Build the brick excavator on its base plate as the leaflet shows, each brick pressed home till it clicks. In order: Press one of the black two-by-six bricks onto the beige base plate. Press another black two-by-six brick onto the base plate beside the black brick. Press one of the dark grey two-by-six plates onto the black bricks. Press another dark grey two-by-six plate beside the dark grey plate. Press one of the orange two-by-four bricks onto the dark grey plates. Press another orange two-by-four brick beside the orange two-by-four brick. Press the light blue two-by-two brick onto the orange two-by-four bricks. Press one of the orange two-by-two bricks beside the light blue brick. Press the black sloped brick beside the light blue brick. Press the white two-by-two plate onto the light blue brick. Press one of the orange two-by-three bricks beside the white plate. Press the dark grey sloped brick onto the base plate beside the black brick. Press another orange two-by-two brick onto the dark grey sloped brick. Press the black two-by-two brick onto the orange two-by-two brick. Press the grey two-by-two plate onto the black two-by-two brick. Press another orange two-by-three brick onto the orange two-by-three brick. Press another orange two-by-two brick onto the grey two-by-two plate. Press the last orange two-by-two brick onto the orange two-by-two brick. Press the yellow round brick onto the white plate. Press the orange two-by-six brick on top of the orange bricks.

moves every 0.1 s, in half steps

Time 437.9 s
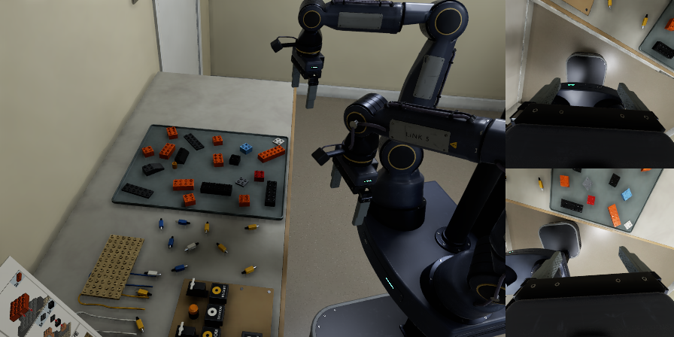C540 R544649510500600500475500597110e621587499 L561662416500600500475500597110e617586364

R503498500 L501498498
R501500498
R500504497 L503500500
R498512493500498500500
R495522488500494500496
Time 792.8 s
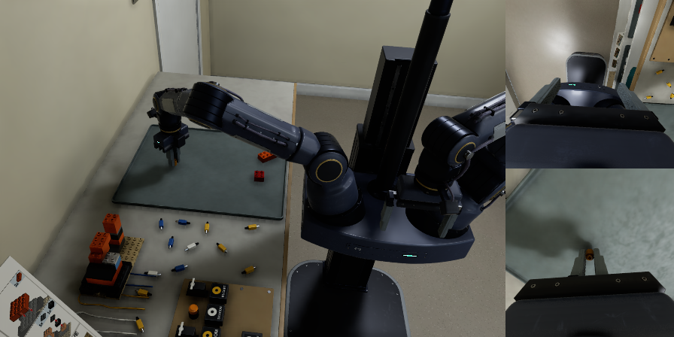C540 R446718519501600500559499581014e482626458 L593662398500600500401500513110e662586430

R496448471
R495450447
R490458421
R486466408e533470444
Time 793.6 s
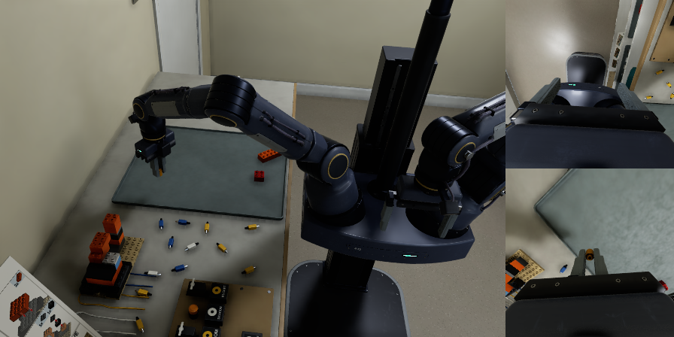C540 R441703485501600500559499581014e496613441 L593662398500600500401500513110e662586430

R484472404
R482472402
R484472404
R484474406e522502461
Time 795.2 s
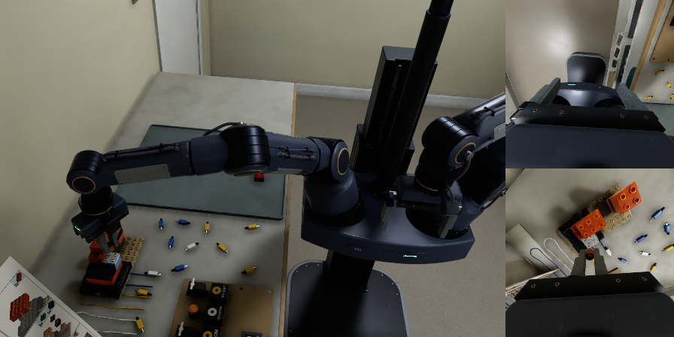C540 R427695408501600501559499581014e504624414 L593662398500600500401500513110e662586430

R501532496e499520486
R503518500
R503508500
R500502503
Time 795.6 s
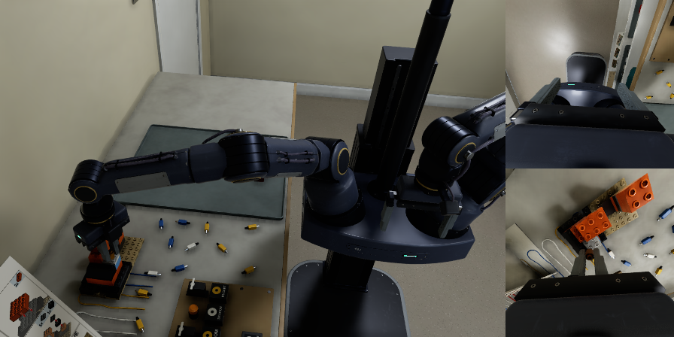C540 R426700407501600500559499581014e504627412 L593662398500600500401500513110e662586430

R500500503
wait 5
R503496503
hold
hold
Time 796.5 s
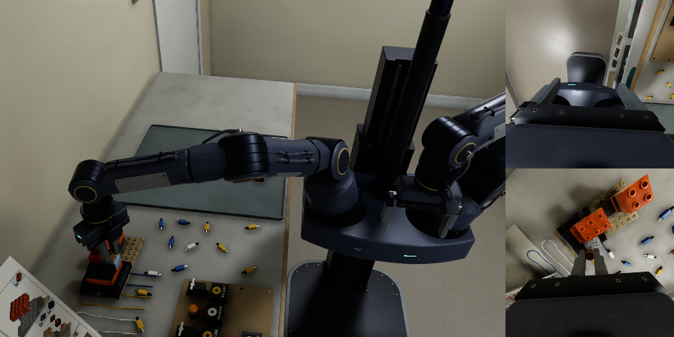C540 R426701407501600500559499581014e503627412 L593662398500600500401500513110e662586430

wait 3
R503498503
hold
hold
R502500504
R502504504
R502506504
R502506504
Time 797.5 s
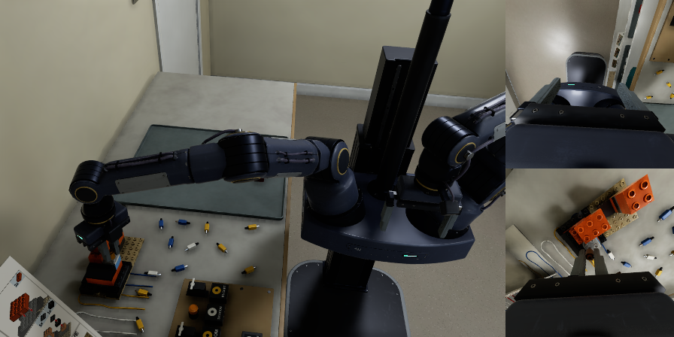C540 R426702408501600500559499581014e503627412 L593662398500600500401500513110e662586430

R502506504
R503506503
R503506503
R503504500
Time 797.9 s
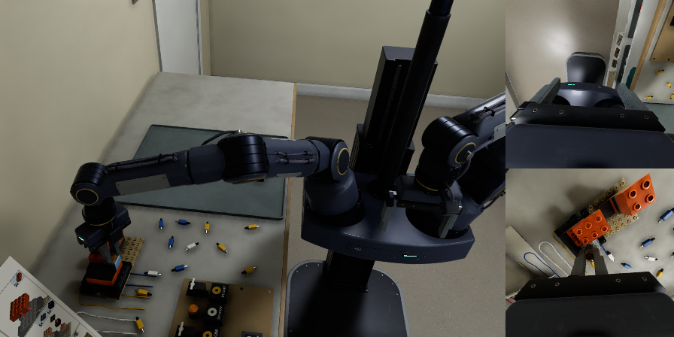C540 R427703408501600500559499581014e503628412 L593662398500600500401500513110e662586430

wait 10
R502500501
hold
R500500500
hold
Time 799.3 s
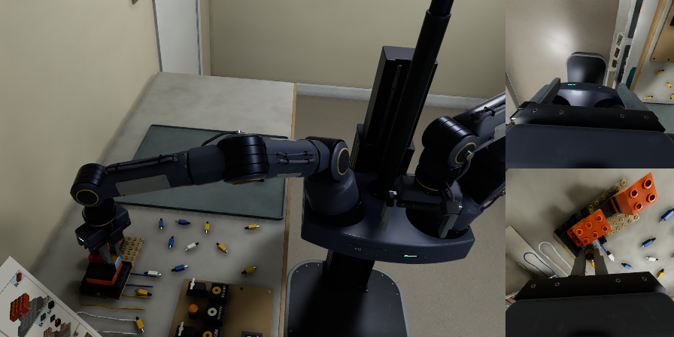C540 R427704408501600500559499581014e503628412 L593662398500600500401500513110e662586430

R502498501
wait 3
R502500501
hold
hold
R503500500
hold
hold
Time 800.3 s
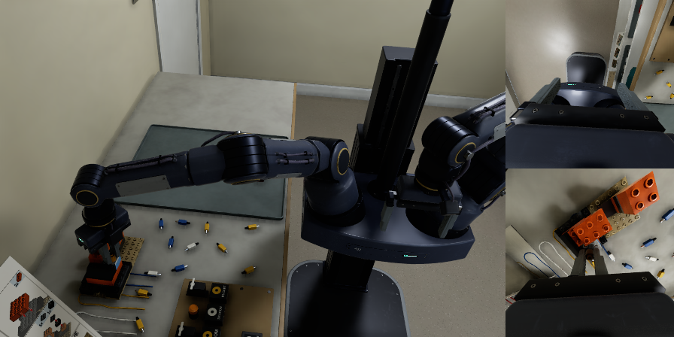C540 R426704408501600500559499581014e503628412 L593662398500600500401500513110e662586430

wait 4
R502500501
R502504501
R502506501
R502506501
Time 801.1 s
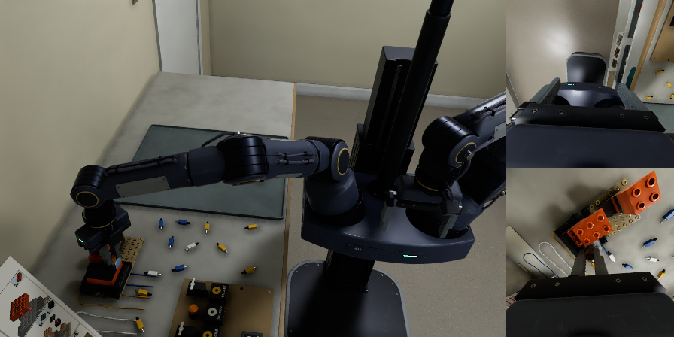C540 R426705408501600500559499581014e503628412 L593662398500600500401500513110e662586430

R502504501
R502504501
R502506501
hold
R502508501
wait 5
R502504501
R502502501
R502500501
R502498501
hold
hold
hold
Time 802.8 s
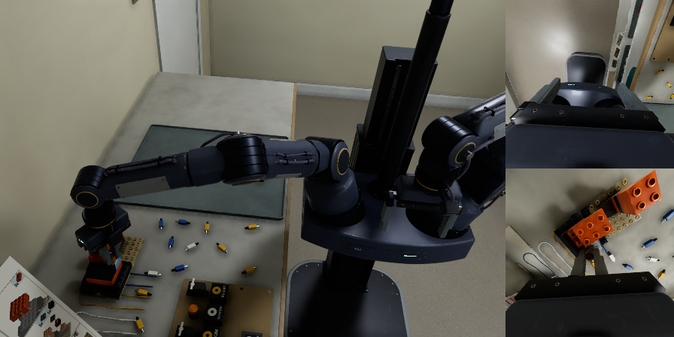C540 R426705408501600500559499581014e503628412 L593662398500600500401500513110e662586430

hold
R502498501502500501515
R502498501502500501510
hold
hold
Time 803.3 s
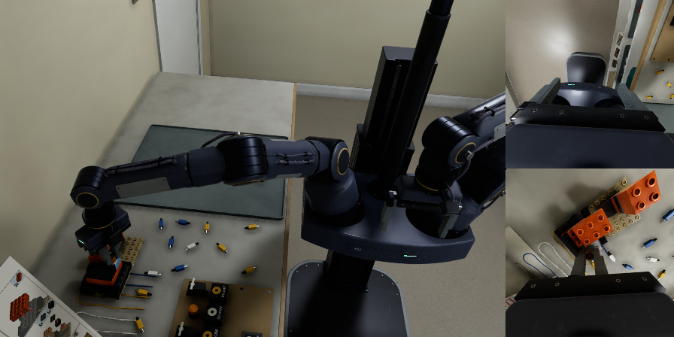C540 R426705407500600501559499581018e503629411 L593662398500600500401500513110e662586430

hold
hold
R503496503
hold
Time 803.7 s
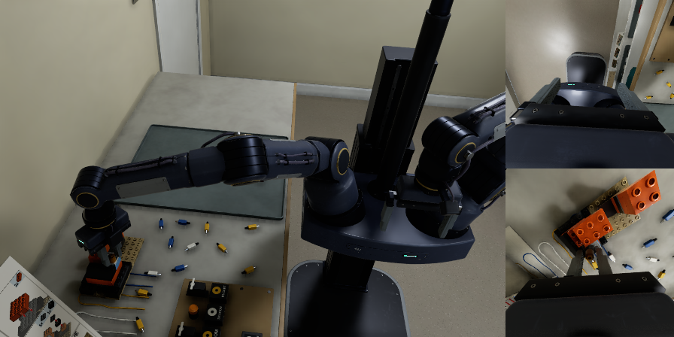C540 R426705407500600501559499581024e503628411 L593662398500600500401500513110e662586430

hold
hold
R502492501
R502482501
R502466501
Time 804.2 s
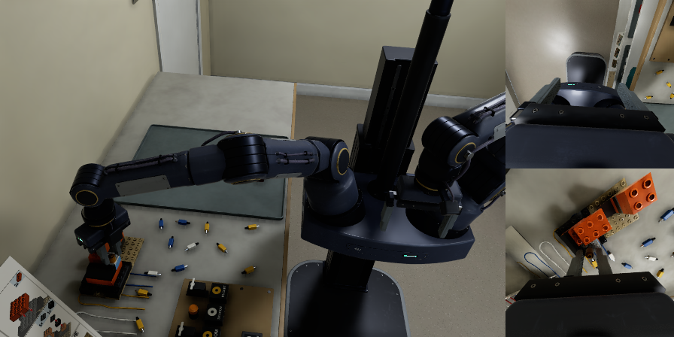C540 R426702408500600501559499581024e503628412 L593662398500600500401500513110e662586430

R505452504
R517450520
R531454538
R546474561
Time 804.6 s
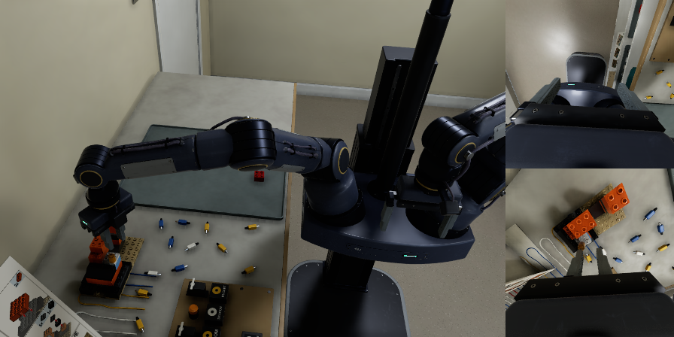C540 R429694411500600501559499581024e507621414 L593662398500600500401500513110e662586430

R557494576e543446514
R565508582
R567510582500498500500
R569510583500494500500e535454529
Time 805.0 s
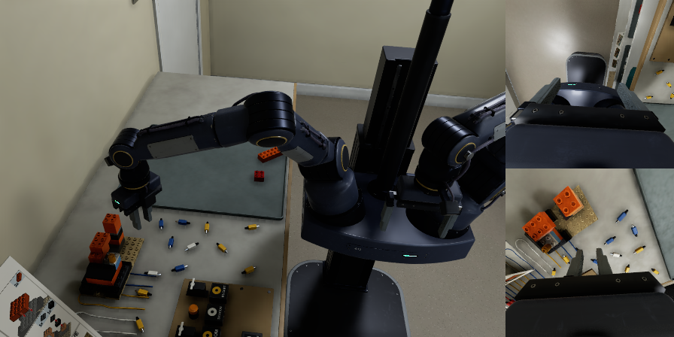C540 R442694428500600500558500581024e516609419 L593662398500600500401500513110e662586430

R569510586500490500500
R568510587501484498500
R566508586501478498504
R566508586501472498500
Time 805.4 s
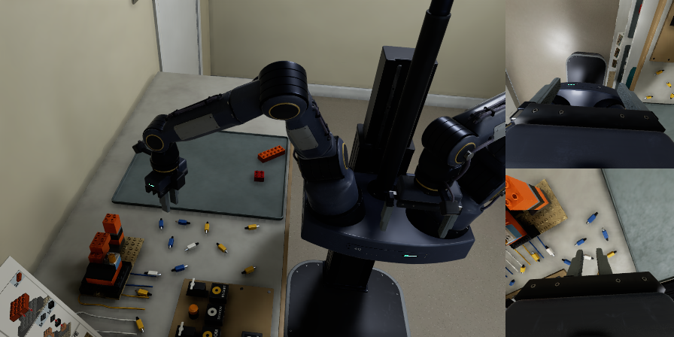C540 R458697448500600500546500589024e522599429 L593662398500600500401500513110e662586430

R565510582500470500506e521462559
R563510581500472500500
R563510581501472498504
R565510582501470498500
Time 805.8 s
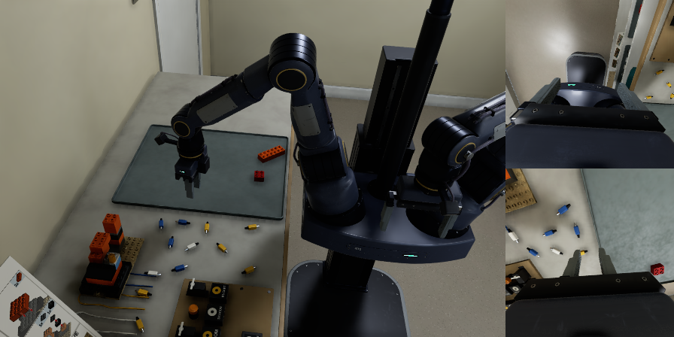C540 R471700465500600500526500597033e527591443 L593662398500600500401500513110e662586430

R567510582500470500503
R567510582502472501500
R565508582502472501503
R563508581501472498500
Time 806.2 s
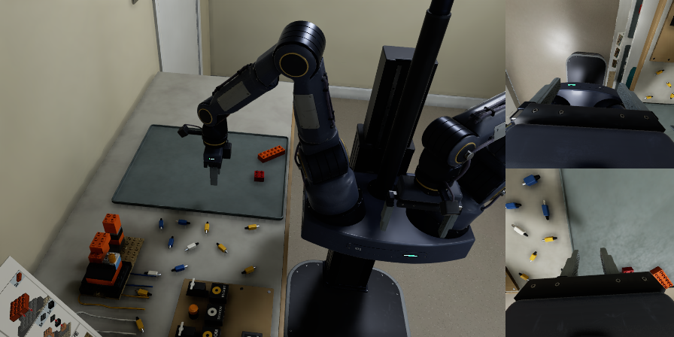C540 R485702482500600500504500600039e531588451 L593662398500600500401500513110e662586430

R563510583501470498503e491502511
R565512585501470498500e482506509
R563508583500470500500e478506518
R565506585500470500500
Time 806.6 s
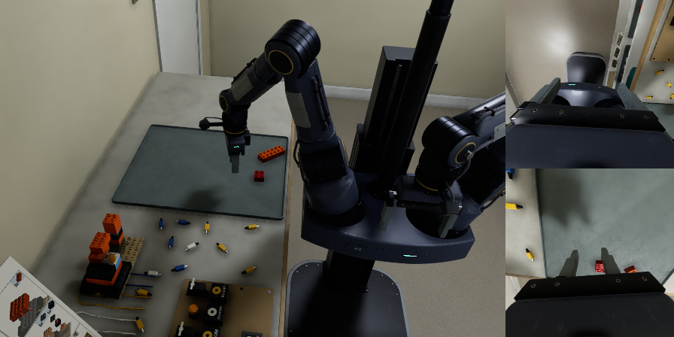C540 R496704498500600500485500599042e528589454 L593662398500600500401500513110e662586430

R563506583503470500504e486500545
R565508582503470500500
R565510582500470500500
R565512582500470500500e531496591
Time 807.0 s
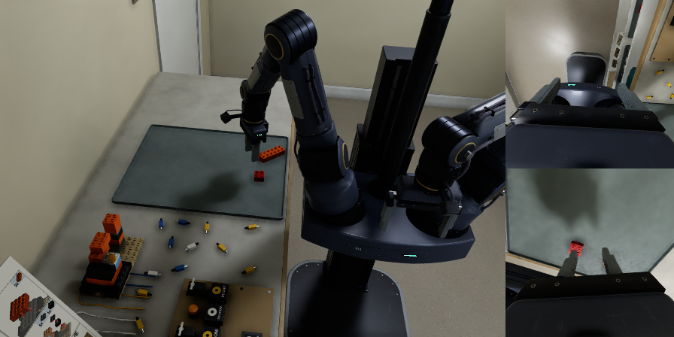C540 R512707517500600500462500592046e527588468 L593662398500600500401500513110e662586430

R563512581503470500500
R558514574503474500500
R553522567501476498500e557506591
R545522555501482498500
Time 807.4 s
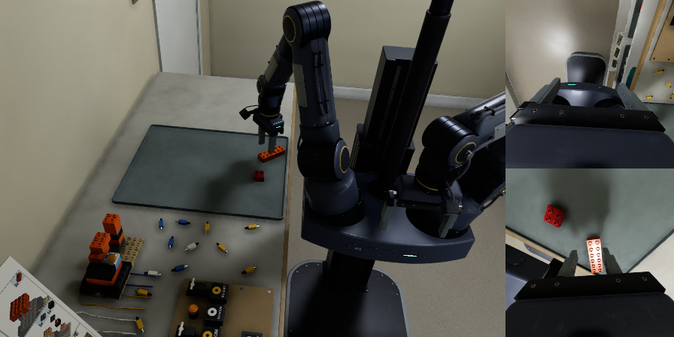C540 R524711532500600500445500584046e538588488 L593662398500600500401500513110e662586430

R536516545500488500500
R523510529
R515506520
hold
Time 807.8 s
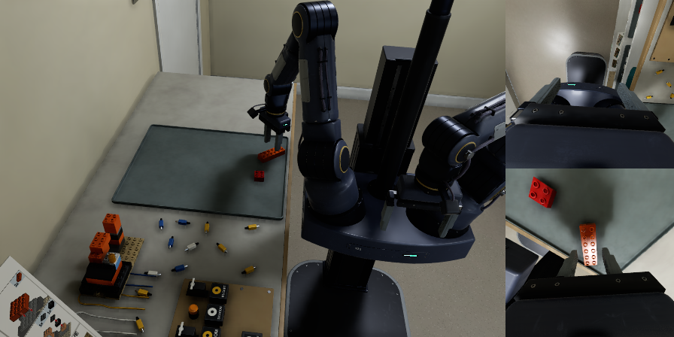C540 R528713538500600500442500582046e544590496 L593662398500600500401500513110e662586430

R503500503
hold
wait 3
R498500499
hold
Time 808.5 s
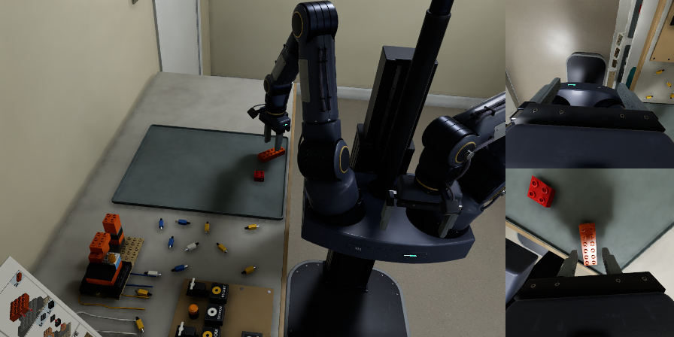C540 R528713538500600500442500582046e544590497 L593662398500600500401500513110e662586430

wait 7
R500502500
R498506499
R500512497
R501518496
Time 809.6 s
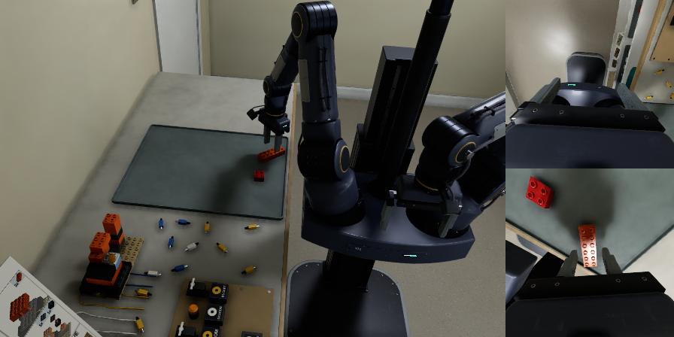C540 R528715538500600500442500582046e544591498 L593662398500600500401500513110e662586430

R500524497501502498500e511510525
R500528500
R500526500502500501500
R501522498
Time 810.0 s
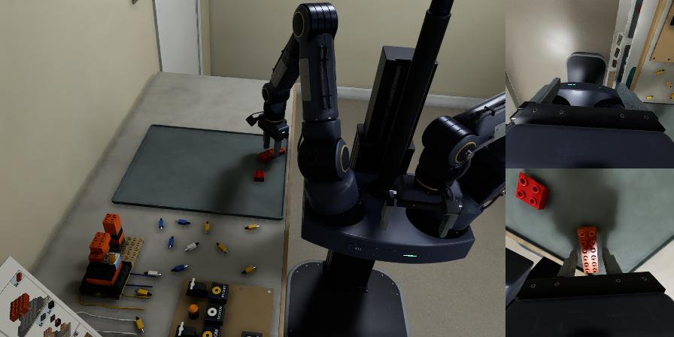C540 R527720537500600501443499582046e545593503 L593662398500600500401500513110e662586430

R501514498
R501506498
R500502500
hold
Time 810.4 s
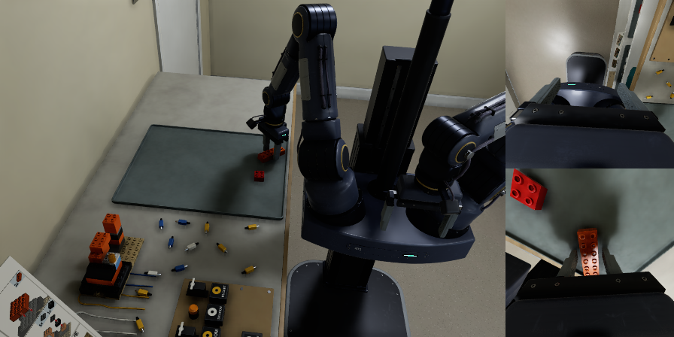C540 R527723537500600501443499582046e545595505 L593662398500600500401500513110e662586430

hold
R501500498
R501500498500500500460
R501500498500500500460
R502498501500500500460
hold
R500498500500500500466
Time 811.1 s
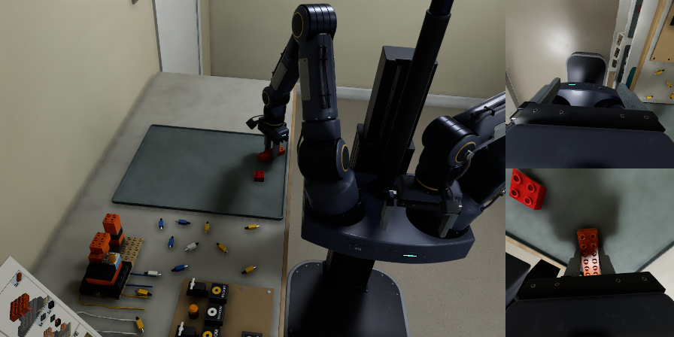C540 R527723537500600501443499582031e545595505 L593662398500600500401500513110e662586430

R501500498
hold
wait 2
R500492500
R500482500
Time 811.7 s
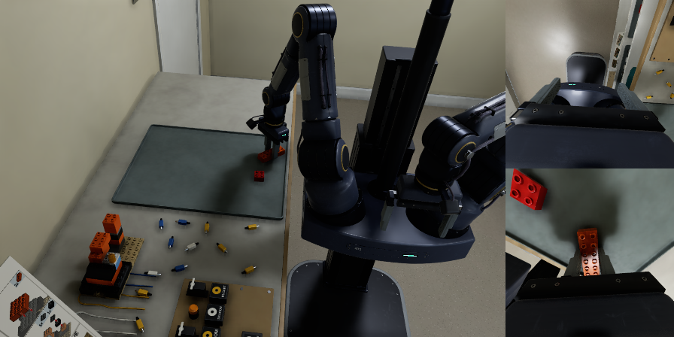C540 R527722537500600501443499582030e545594505 L593662398500600500401500513110e662586430

R500466500
R495454496
R478452479
R459458458
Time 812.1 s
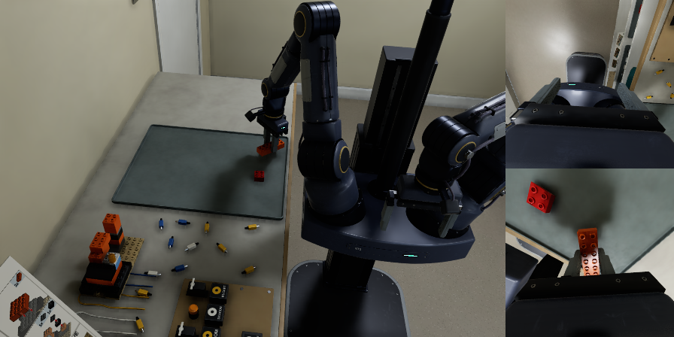C540 R526715537500600501443499582030e544590496 L593662398500600500401500513110e662586430

R442466439500496500500
R432472428500490500500
R429478426497484500500
R426480429497480500500
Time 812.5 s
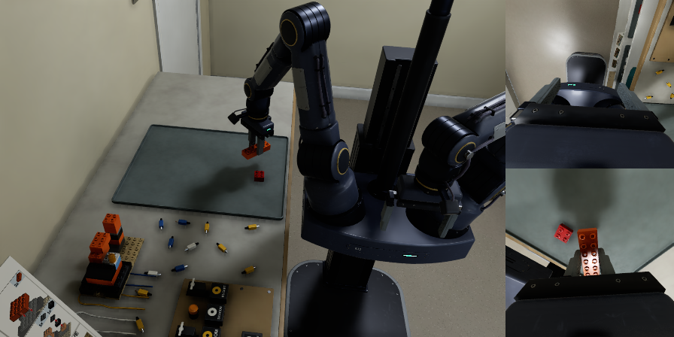C540 R512707521501600502438499578030e535587479 L593662398500600500401500513110e662586430

R425480428499478502500e418516380
R426478426499478502500
R425476425499476502500
R426476426499476502500e486518416
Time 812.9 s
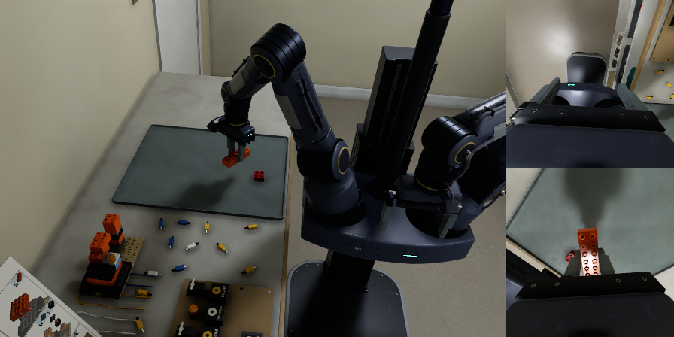C540 R496703506501600501426500567030e520592453 L593662398500600500401500513110e662586430

R429478429499478502500
R427478424499476502500
R429478426499476502500
R425478425499476502500
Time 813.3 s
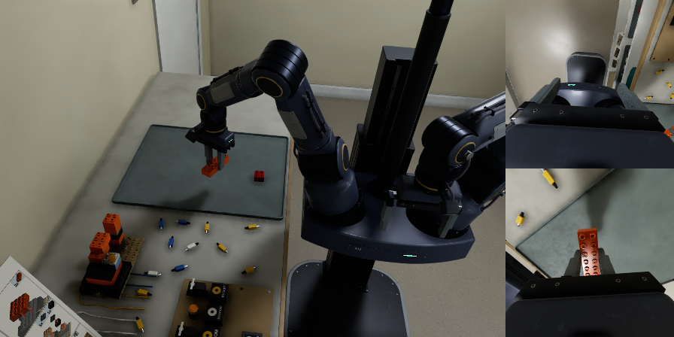C540 R481699490500600501415500553030e521594441 L593662398500600500401500513110e662586430

R428478427499478502500e500512466
R431478430499478502500
R431478430499478502500
R428478430499478502500
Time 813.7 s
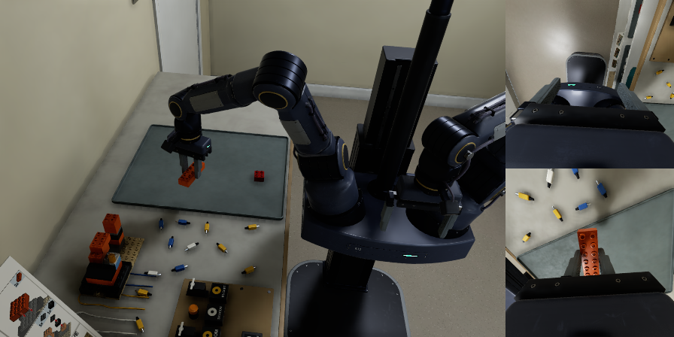C540 R467695476500600501409499540030e520597435 L593662398500600500401500513110e662586430

R428480430499478502500e481520479
R428480430500476500500
R428478427500476500500
R428478427499478502500e471530479
